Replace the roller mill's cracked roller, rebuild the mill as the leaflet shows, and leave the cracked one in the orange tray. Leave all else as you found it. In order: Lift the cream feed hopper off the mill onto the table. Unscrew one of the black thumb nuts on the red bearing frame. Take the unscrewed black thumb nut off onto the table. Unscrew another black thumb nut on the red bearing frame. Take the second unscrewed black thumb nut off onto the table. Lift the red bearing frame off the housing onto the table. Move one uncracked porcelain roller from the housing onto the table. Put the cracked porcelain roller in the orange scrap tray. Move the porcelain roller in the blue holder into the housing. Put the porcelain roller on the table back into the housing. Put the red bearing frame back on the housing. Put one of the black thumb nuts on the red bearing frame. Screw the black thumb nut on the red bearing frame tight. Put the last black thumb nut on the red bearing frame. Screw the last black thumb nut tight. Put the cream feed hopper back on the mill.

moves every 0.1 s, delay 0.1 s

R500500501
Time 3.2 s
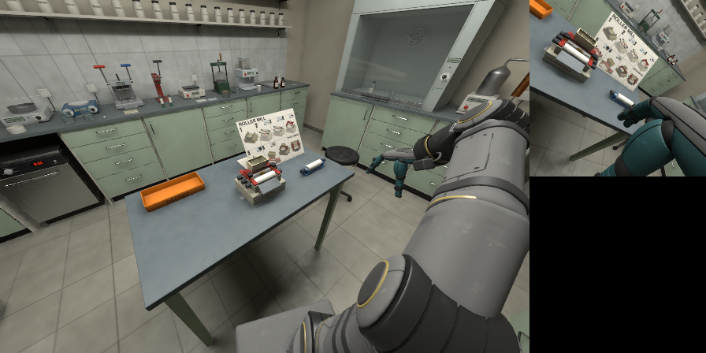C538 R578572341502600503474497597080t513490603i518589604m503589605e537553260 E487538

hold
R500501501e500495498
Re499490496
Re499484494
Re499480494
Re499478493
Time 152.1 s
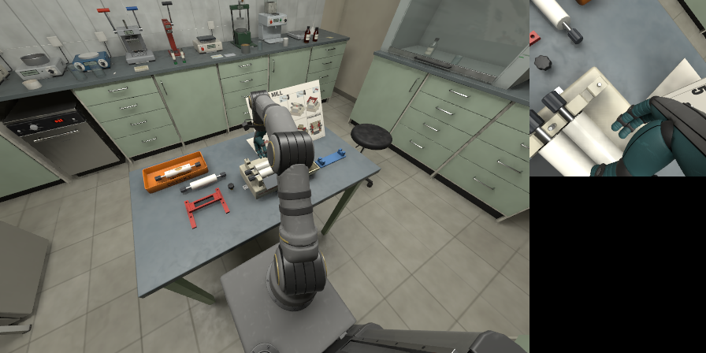C550 R496626387533578447461563567046t513510604i518568606m503568605e515567319 E471550

R440489487519500511500
R434496486518500510500
R431500485517500510500
R431502485517500510500
R431502485517500511500
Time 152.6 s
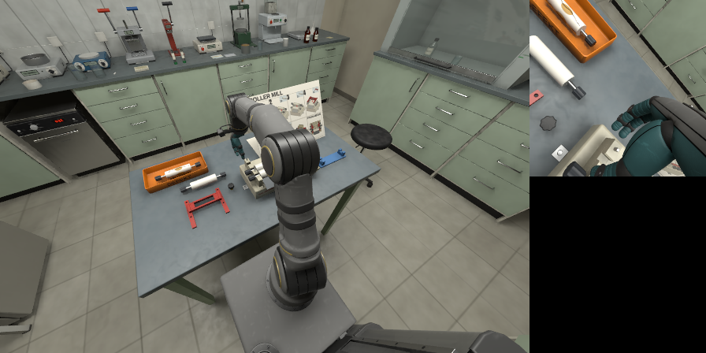C550 R471621382521593469454537581047t513509604i518569606m503569605e512557306 E471550

R432502485518500511500
R432502486518500511500
R435509486517499510500
R438519487516499509500
R450535488513499508500
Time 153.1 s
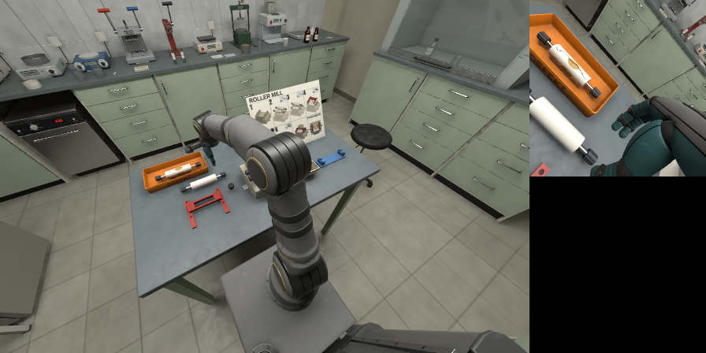C550 R444623376507599493450510586047t513509604i518569606m503569605e507555300 E471550

R465549492509500506500
R481553495
R492546499
R497532500
hold
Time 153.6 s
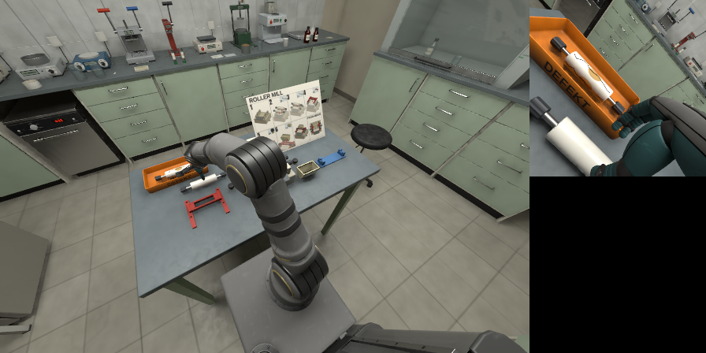C550 R432640373501600503450498587047t513509604i518569606m503569605e497558301 E471550

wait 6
R501500501
hold
hold
R500509501
R500517501
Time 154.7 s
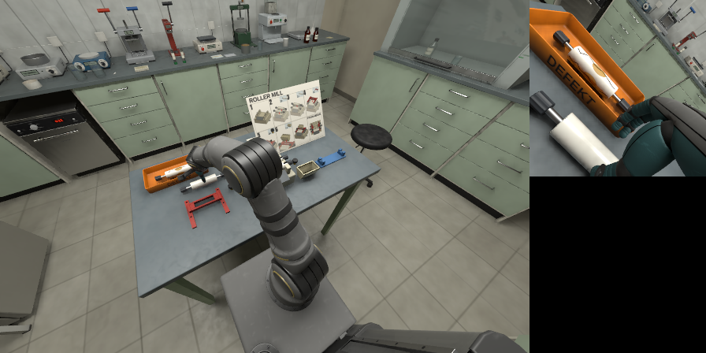C550 R432643373501600503450498587047t513509604i518569606m503569605e496560302 E471550

R500524500
R500523500
R500519500
R501513501
R501508501
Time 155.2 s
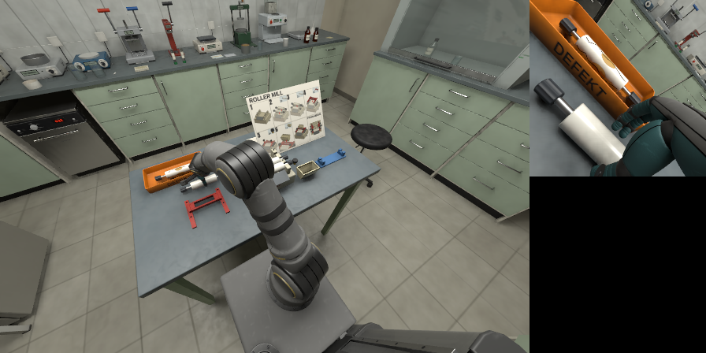C550 R432651373501600503450498587047t513509604i518569606m503569605e492562303 E471550

hold
hold
Rt500503500i500497500m500497500
Rt500509500i500492500m500492500
Rt500512500i500488500m500488500
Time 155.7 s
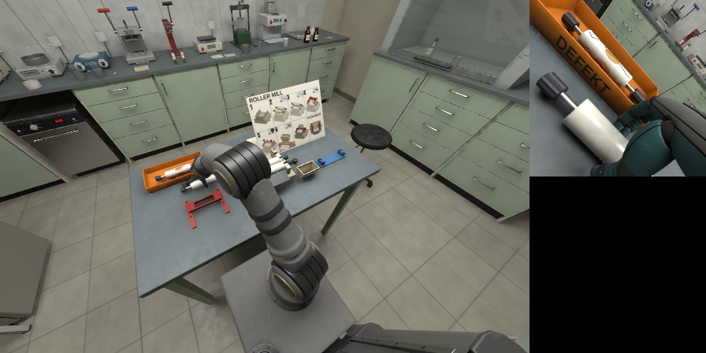C550 R432653373501600503450498587045t513510604i518568606m503568605e491563303 E471550

Rt500512500i500487500m500488500
Rt500511500i500499500m500501500
Rt501517496i499488497m500495498
Rt503534486i499476491m501488495
Rt506544475i499466484m501481492
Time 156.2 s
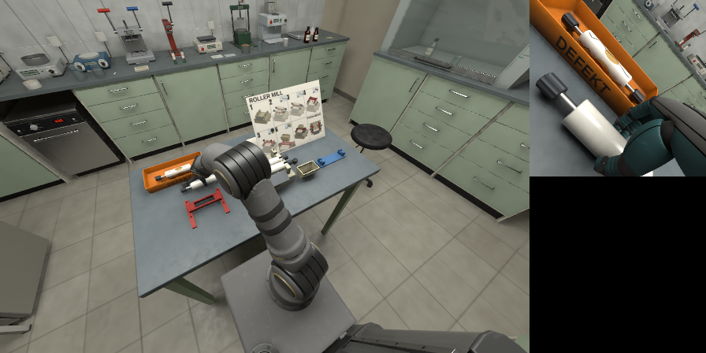C550 R432653373501600503450498587030t513519605i518562606m503562606e491563304 E471550

hold
Rt506545474i499465483m500479492
Ri499465484
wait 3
R500492501
R500483501
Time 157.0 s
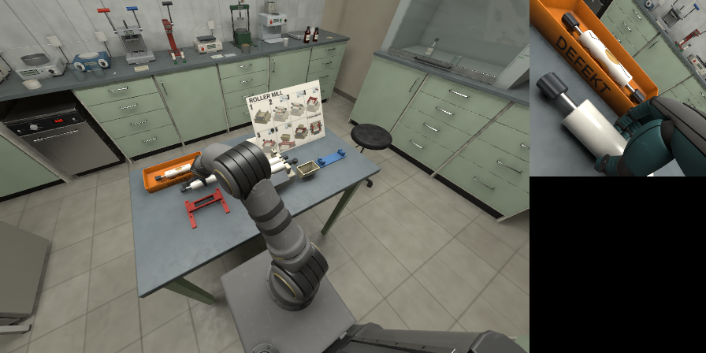C550 R432653373501600503450498587028t513519604i517560605m502560605e491563303 E471550

R501468501
R503455500
R506443501499500500500
R510437503498500499500
R522439508494500497500
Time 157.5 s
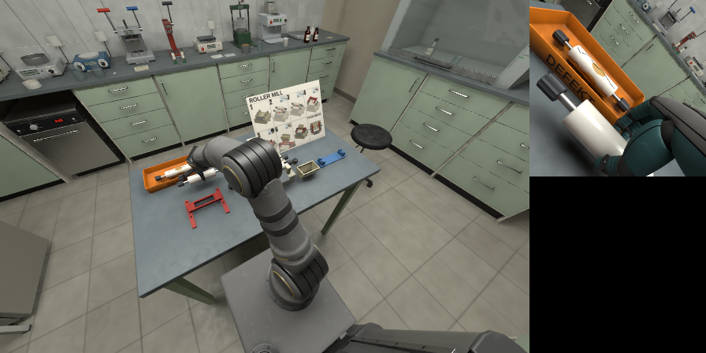C550 R432641374501600503450498587028t513518605i517560606m502560605e497559301 E471550

R535447512491499495500m502482493
R548462516487499493500
R557476518484499492500e522501513
R562487520483500491500
R565493521482500491500
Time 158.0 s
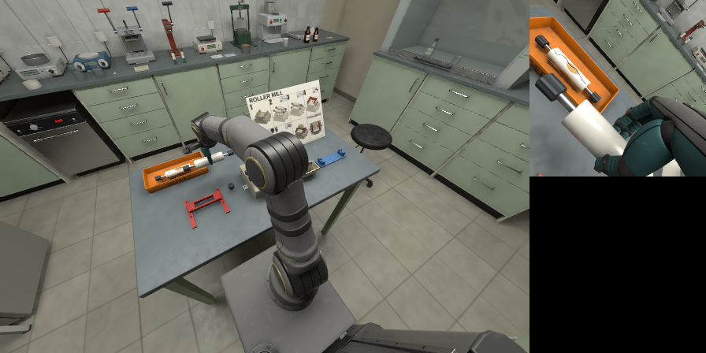C550 R446622378508599491450512586028t513518605i518559606m504560605e507555301 E471550

R566496520482500491500
R565497519482500491500
R566498519483500490500
R567498520483500490500
R568498520482500490500
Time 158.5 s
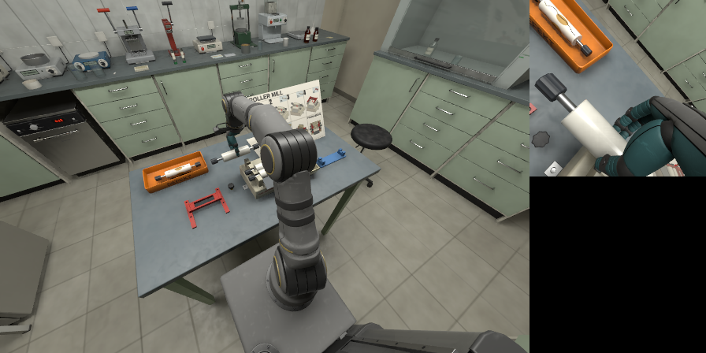C550 R472621386520592467453539579028t513518605i518559606m504560606e512559310 E471550

R564500519482500490500
R549507515482500490500
R531513510482500490500
R514517506484500491500
R504516502487500492500
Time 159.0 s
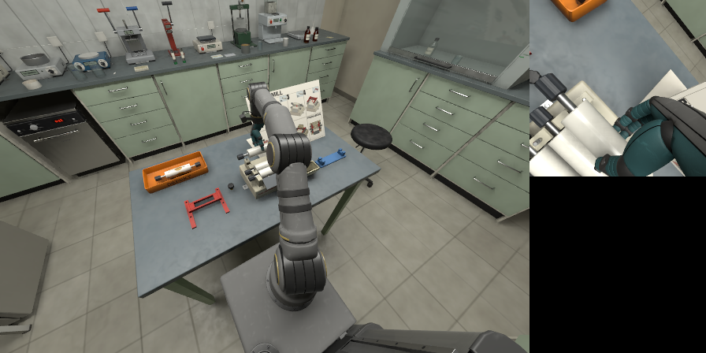C550 R495623393532577446460563567028t513519605i518560606m504560606e514572324 E471550

R500514500491500495500
R499511499
R499507499
hold
R500501500
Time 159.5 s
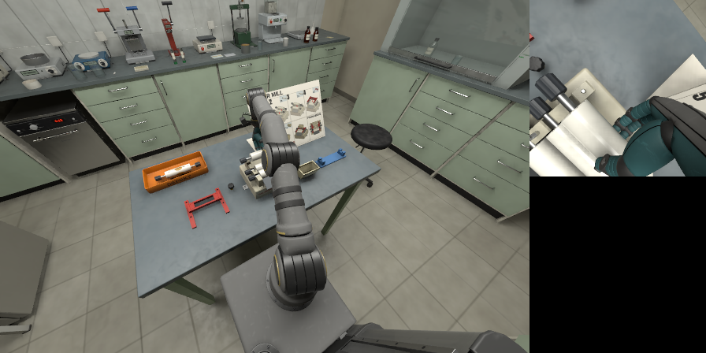C550 R496629393537568436465574558028t513519605i518560606m504560606e511583331 E471550

hold
hold
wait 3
R500499499
hold
hold
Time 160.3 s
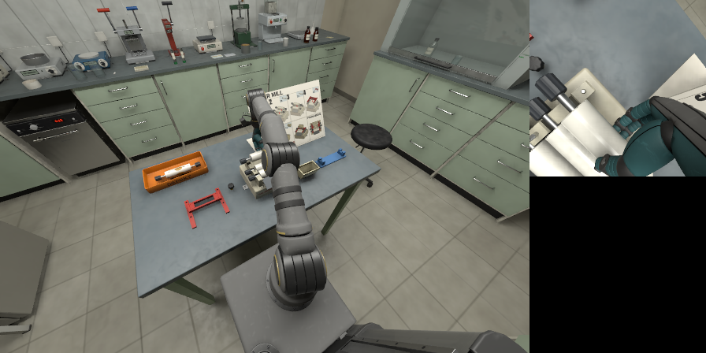C550 R496630393537568436465574558028t513519605i518560606m504560606e511583331 E471550

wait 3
R501499500
R501502500500499501500
R501504500
R501506500
R501506500
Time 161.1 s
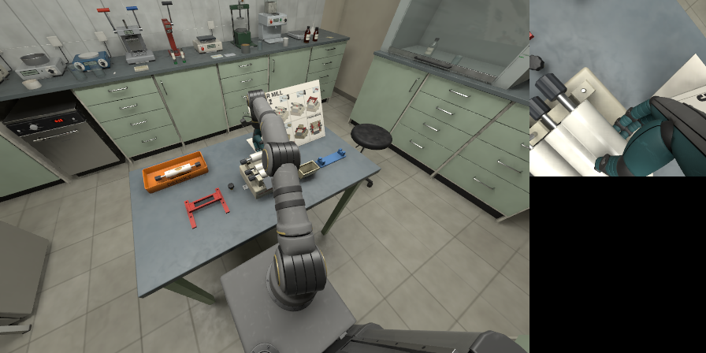C550 R496631393537568437464573558028t513519605i518560606m504560606e512582331 E471550

R500506500
R500506500
R500506500
R500506500
R500506500
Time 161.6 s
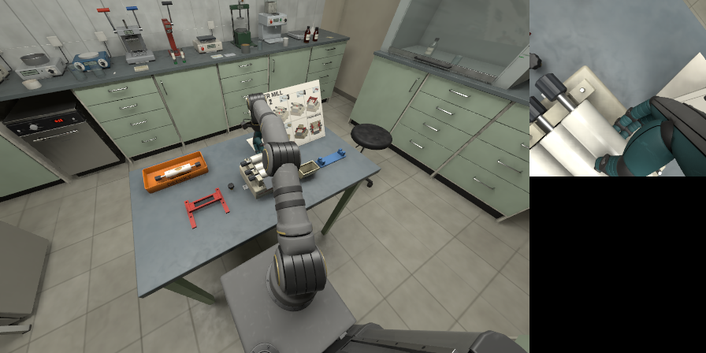C550 R497634393537568437464573558028t513519605i518560606m504560606e512582331 E471550

R500506500
R500506500
R500506500
R500506500
R500505500
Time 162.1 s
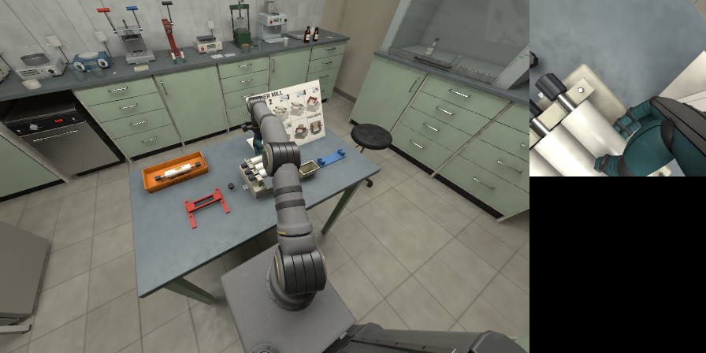C550 R496637393537568437464574558028t513519605i518560606m504560606e512583331 E471550

hold
R501501499
hold
hold
R500500500
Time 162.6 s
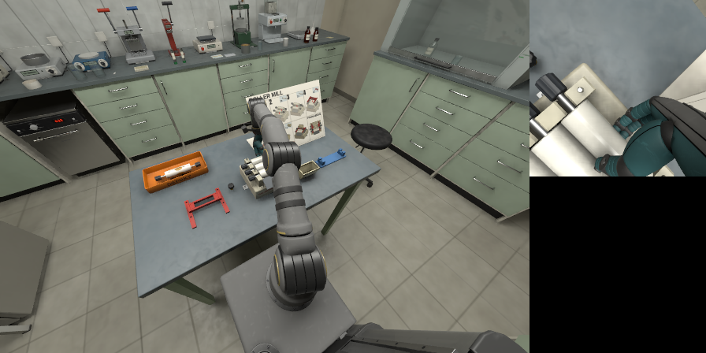C550 R497638393537568437464573558028t513519605i518559606m504560606e512583331 E471550

Rt505546474i499467485m500481492
hold
hold
R500499500
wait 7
Rt503535485i499475491m500486495
Rt501511498i500492499m500496499
Rt500499500i500501500m500501500
Rt500499500i501501500
Rt500499500i500502500m500502500
Rt500498500i500502500m500502500
Rt500494499i500505499m500506499
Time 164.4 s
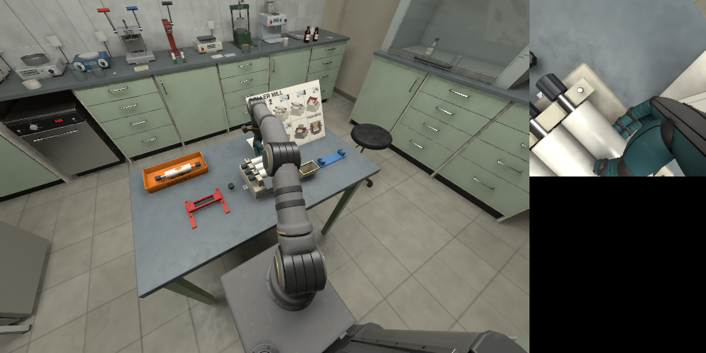C550 R496638393537568437464573558034t513516605i517562606m503562606e512583331 E471550

R500500500t500491499i500508499m500508499
Rt500495500i500506500m500505500
Ri500502500m500501500
R500498501t500501500
R497491506502500501500i500498500
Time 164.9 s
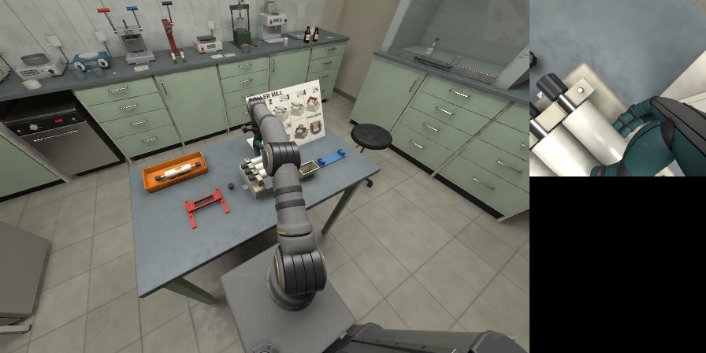C550 R496638393537568437464573558048t512509604i517570605m503569605e512583331 E471550

R494483509505500503500t500499500i500501500m500502500
R493475507511500506500
R490470499516500509500
R478469483518501510500
R463471469518501510500
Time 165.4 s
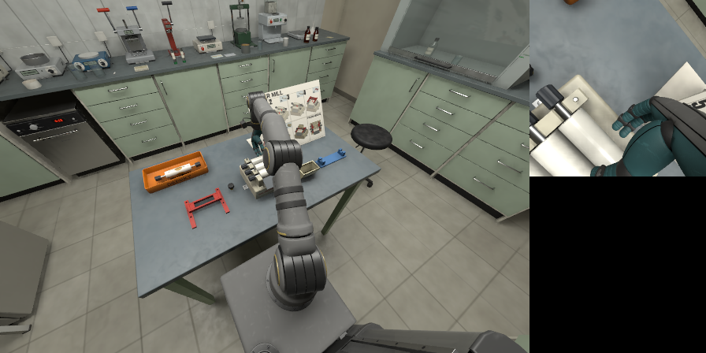C550 R494631395533576444460566564049t512509604i517570605m503570605e513578328 E471550

R452474459517501509500
R448475455516500508500
R448476453516500508500
R447476452515500509500
R448476452515501509500
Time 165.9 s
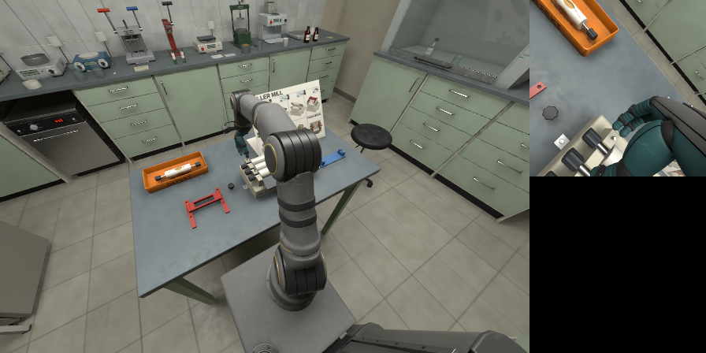C550 R476619381523591464454542578049t512508604i517570605m503571605e514556306 E471550

R448476453515501509500
R448477454515501509500
R448480455515500509500
R448488456516500509500
R450500458515500508500
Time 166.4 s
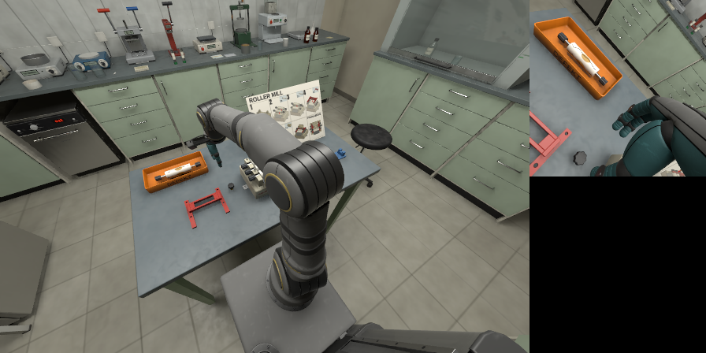C550 R454609362510598485451518585049t512508604i517570605m503571605e514549285 E471550

R458521464513500507500
R468541473509500505500
R481558483506500504500
R490566491
R496570495
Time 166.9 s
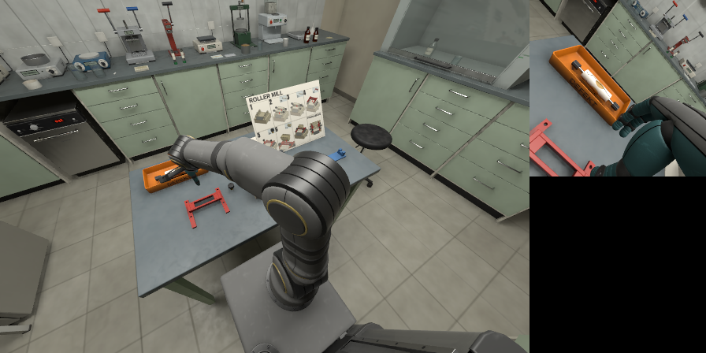C550 R438618348502600503451499587049t512508604i517570605m503571605e513548281 E471550

R498567497
R499555498
R500541499
R501523500
hold
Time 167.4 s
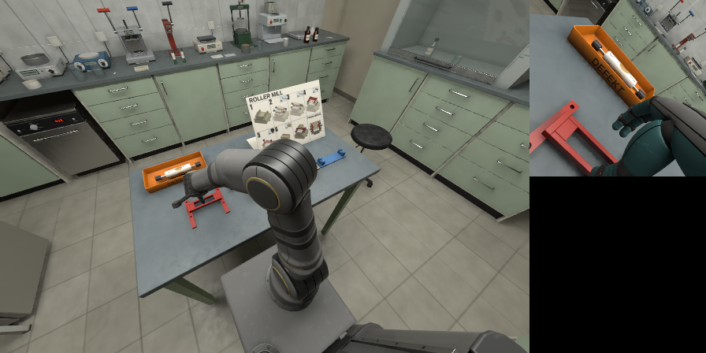C550 R437643346501600504450497587049t512508604i517570605m503571605e506551290 E471550

R501503501
hold
hold
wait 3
R500499502
hold
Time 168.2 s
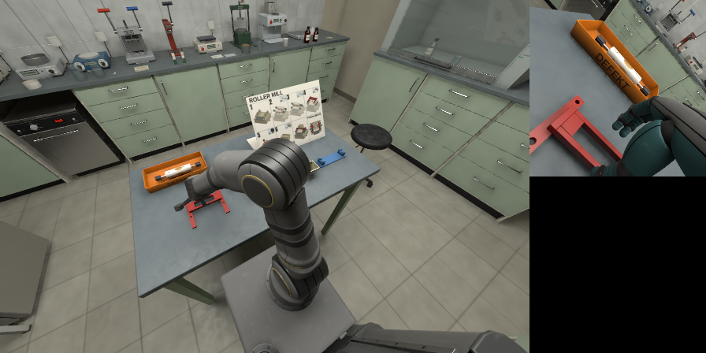C550 R437646346501600504450497587049t512508604i517570605m503571605e505552291 E471550

hold
hold
R501501501
R501507502499499500500
R501513502
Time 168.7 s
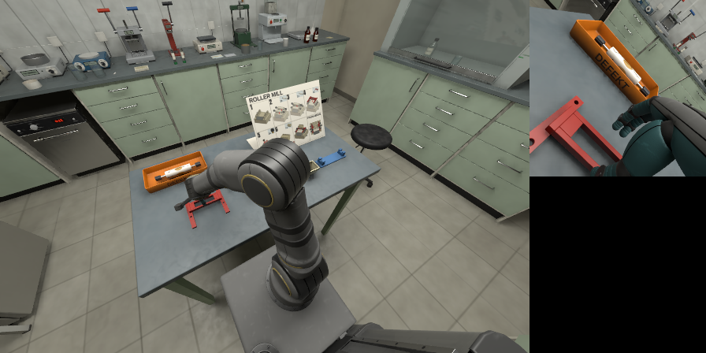C550 R437646347501600504450497587049t512508604i517570605m503571605e505552292 E471550

R501517503
R501517502500499500500
R501513502
R501510501
hold
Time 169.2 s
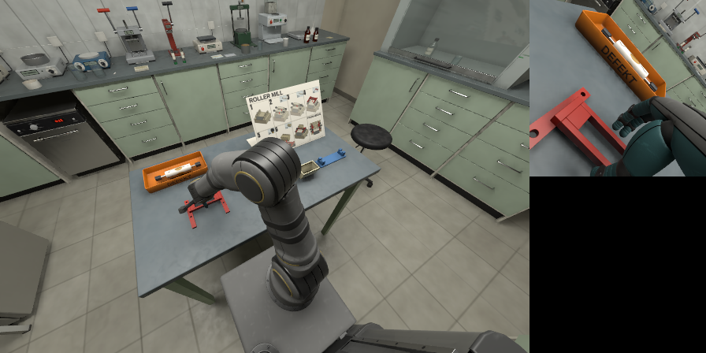C550 R437652347501600503449498586049t512508604i517570605m503571605e502554294 E471550

hold
hold
Rt500503500i500497500m500497500
Rt500509500i500492500m500491500
Rt500512500i500488500m500488500
Rt500511500i500488500m500488500
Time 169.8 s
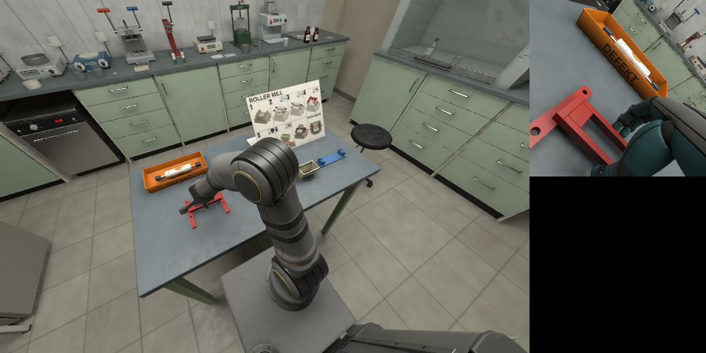C550 R437653347501600503449498586044t512511604i517567605m503568605e501554295 E471550

Rt501504499i500497499m500499499
Rt502517496i500491498m501497498
Rt503530491i500485495m501494497
Rt503531490i500482495m501491497
Rt503532489i499478493m500488496
Rm500487496
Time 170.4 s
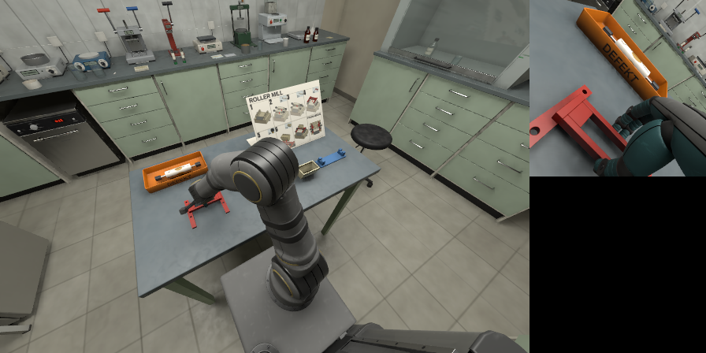C550 R437653347501600503449498586033t513517604i518562605m504563605e501554295 E471550

hold
hold
R500492501
R500482501
R500465501
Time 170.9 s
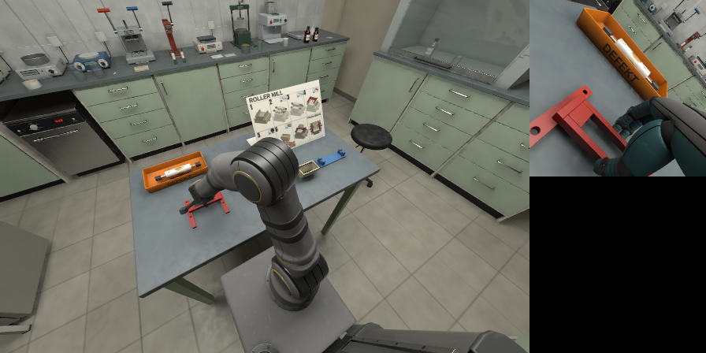C550 R437653347501600503449498586033t513517604i517562605m503562605e501554295 E471550

R500451501
R505440504
R512435508
R525440516
R538450523
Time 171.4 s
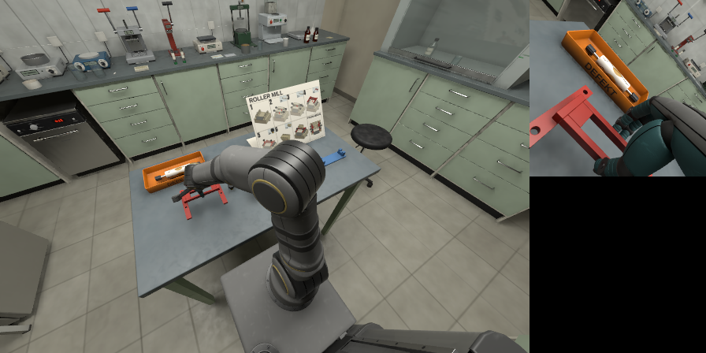C550 R439634349501600504450497586033t513517604i517562605m503562605e510550287 E471550

R549465531
R556477535
R559486537
R560489538
R562491538
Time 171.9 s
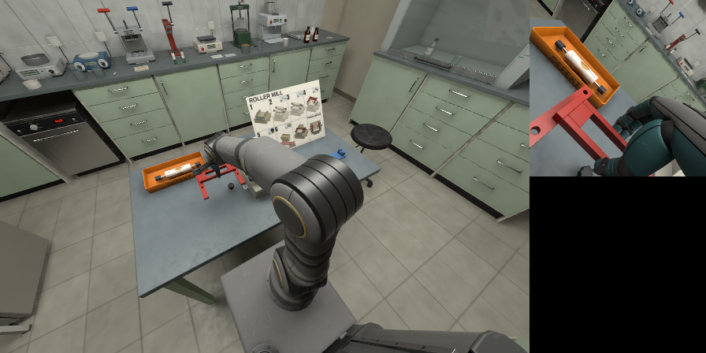C550 R457619360501600503449498586033t513517604i517562605m503562605e517548278 E471550

R563491538
R563492537
R561492537
R560492537
R556493535
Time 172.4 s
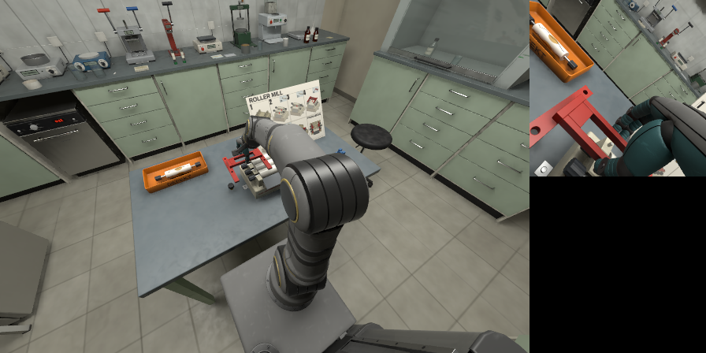C550 R482616376500600503449498586033t513517604i517562605m503562605e519548281 E471550

R543504527
R528516517
R513520508
R506517504
R502510501
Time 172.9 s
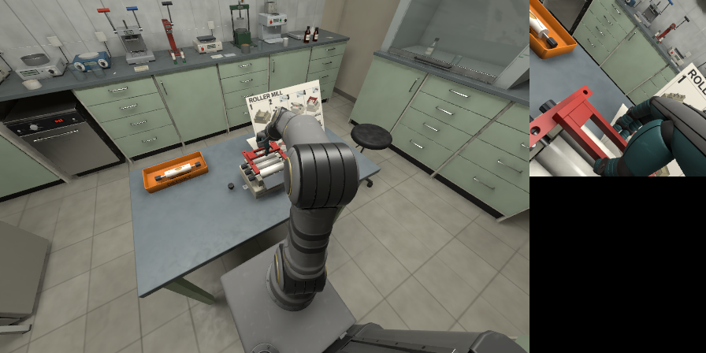C550 R499619386501600503449498586033t513517604i517562605m503562605e520549289 E471550

hold
hold
Rt502532489m500489497
hold
hold
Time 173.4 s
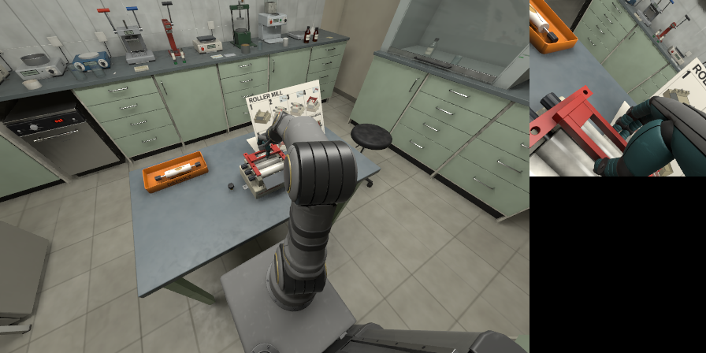C550 R499621386501600503449498586033t513517604i517562605m503562605e520550290 E471550

hold
hold
R499500500
hold
hold
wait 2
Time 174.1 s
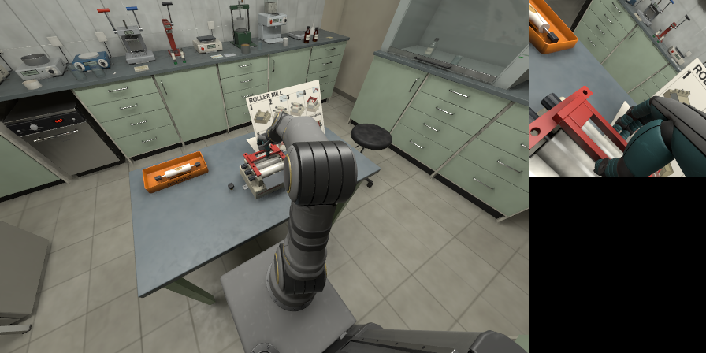C550 R499621386501600503449498586033t512517604i517562605m503562605e520550290 E471550

R501499501
R502500503499500500500
R503501504
R503503503
R502505502
R501506501
R500506501
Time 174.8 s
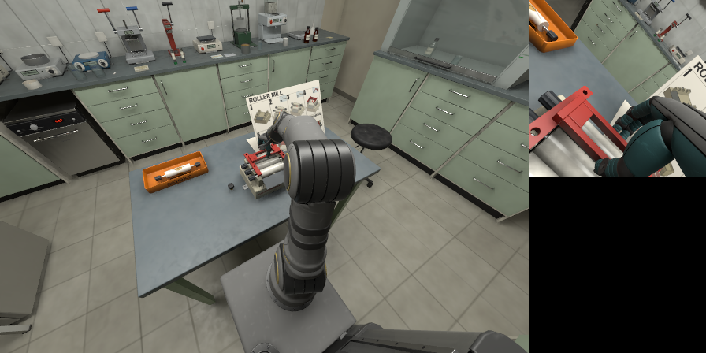C550 R500622387501600502449498586033t512517604i517562605m503562605e520550291 E471550

R500506501
R500506501
R500506501
R500506501
R500506501
